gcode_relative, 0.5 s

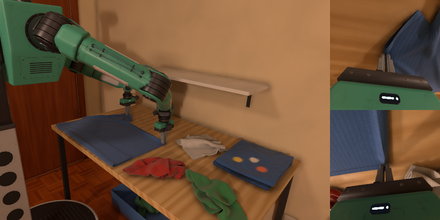R 579 -328 22, 1 -1 -100, 100 0 1, 4. L 707 178 22, 0 1 -100, -100 0 0, 4. Base. Camera -249 -1100 584, 69 65 -32, 69 -72 4

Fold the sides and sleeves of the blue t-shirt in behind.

T1 G91 G1 X-5.0 Y-1.2 Z19.9 A0.2 B-2.5 C0.0 S3.2
T2 G91 G1 X-14.8 Y-0.3 Z63.3 A-0.4 B-2.4 C0.0 S3.0
